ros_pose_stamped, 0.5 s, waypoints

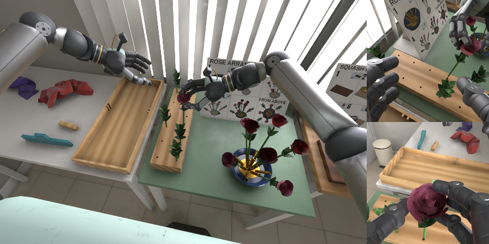R 578 90 273, -16 87 -46, 96 25 15, 43, tips 0 -29 145, 23 15 146, 0 32 146, -23 15 147. L 619 249 333, 31 -74 -59, -92 -40 1, 74, tips 0 47 145, 23 -45 147, 0 -45 147, -23 -45 146. Base. Camera 129 15 738, 59 11 -80, 18 -98 0
right_pose: {position: {x: 0.5777, y: 0.0897, z: 0.2731}, orientation: {x: -0.490, y: -0.699, z: -0.366, w: 0.371}}
right_gripper: {position: 0.0430}
right_thumb: {thumb_x: 0.0000, thumb_y: -0.0292, thumb_z: 0.1449}
right_index: {index_x: 0.0230, index_y: 0.0149, index_z: 0.1461}
right_middle: {middle_x: 0.0000, middle_y: 0.0315, middle_z: 0.1465}
right_ring: {ring_x: -0.0230, ring_y: 0.0147, ring_z: 0.1467}
left_pose: {position: {x: 0.6185, y: 0.2487, z: 0.3326}, orientation: {x: 0.746, y: -0.489, z: 0.375, w: 0.251}}
left_gripper: {position: 0.0743}
left_thumb: {thumb_x: 0.0000, thumb_y: 0.0469, thumb_z: 0.1451}
left_index: {index_x: 0.0230, index_y: -0.0448, index_z: 0.1469}
left_middle: {middle_x: 0.0000, middle_y: -0.0451, middle_z: 0.1465}
left_ring: {ring_x: -0.0230, ring_y: -0.0446, ring_z: 0.1464}
base: {forward: 0.0000, left: 0.0000, turn_left: 0.000}

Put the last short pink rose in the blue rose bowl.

right_pose: {position: {x: 0.6345, y: -0.0610, z: 0.2924}, orientation: {x: -0.592, y: -0.574, z: -0.418, w: 0.380}}
right_gripper: {position: 0.0284}
right_thumb: {thumb_x: 0.0000, thumb_y: -0.0212, thumb_z: 0.1422}
right_index: {index_x: 0.0230, index_y: 0.0106, index_z: 0.1447}
right_middle: {middle_x: 0.0000, middle_y: 0.0263, middle_z: 0.1458}
right_ring: {ring_x: -0.0230, ring_y: 0.0098, ring_z: 0.1447}
left_pose: {position: {x: 0.6185, y: 0.2486, z: 0.3326}, orientation: {x: 0.746, y: -0.489, z: 0.375, w: 0.251}}
left_gripper: {position: 0.0738}
left_thumb: {thumb_x: 0.0000, thumb_y: 0.0472, thumb_z: 0.1452}
left_index: {index_x: 0.0230, index_y: -0.0452, index_z: 0.1469}
left_middle: {middle_x: 0.0000, middle_y: -0.0448, middle_z: 0.1465}
left_ring: {ring_x: -0.0230, ring_y: -0.0453, ring_z: 0.1462}
base: {forward: 0.0001, left: 0.0001, turn_left: 0.000}
